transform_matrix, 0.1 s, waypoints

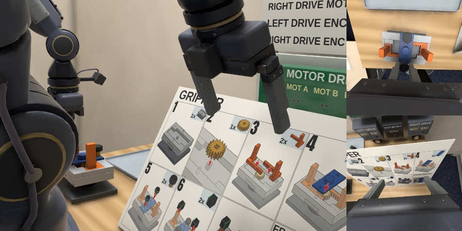R 351 -240 272, 43 0 -91, -1 -100 0, 110. L 304 242 119, 0 0 -100, -8 -100 0, 24. Base. Camera -29 -571 379, 61 76 -22, 79 -62 1
right matrix: 0.905 -0.006 0.425 0.351 -0.007 -1.000 0.000 -0.240 0.425 -0.003 -0.905 0.272; gripper: 0.110
left matrix: 0.997 -0.078 -0.003 0.304 -0.078 -0.997 0.005 0.242 -0.003 -0.004 -1.000 0.119; gripper: 0.024
base: 0.000 0.000 0.000

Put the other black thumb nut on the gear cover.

right matrix: 0.910 -0.010 0.414 0.352 -0.010 -1.000 -0.004 -0.240 0.414 0.000 -0.910 0.272
left matrix: 0.997 -0.078 -0.003 0.305 -0.078 -0.997 0.005 0.240 -0.004 -0.005 -1.000 0.108; gripper: 0.000
